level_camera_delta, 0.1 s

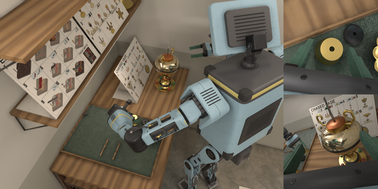R 323 949 1242, -97 25 4, 9 20 98, 110. L -65 1224 908, 48 80 36, 60 0 -80, 66. Base. Camera 1274, -1 74 67, 100 1 0

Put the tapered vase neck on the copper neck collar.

L500500500500500500460 B500500500
